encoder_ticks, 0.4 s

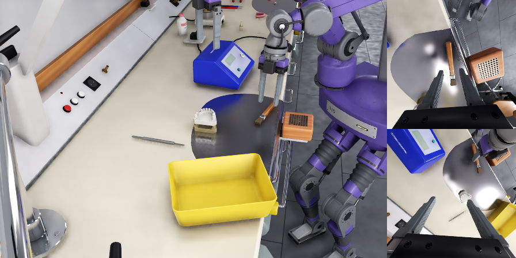R joints -4 34 49 -1 80 4, 536 -139 241, 0 0 -100, 0 100 0, 80. L joints -29 6 103 -12 77 58, 389 -24 47, 13 7 -99, -46 89 0, 39. Torso joints 245. Camera 1113 800 682, -40 -72 -56, -86 50 -3
2002,2430,2605,2040,2963,2094,80,1715,2111,3218,1914,2929,2709,39,245

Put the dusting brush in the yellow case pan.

2002,2430,2605,2040,2963,2094,80,1710,2137,3272,1912,2931,2723,34,245
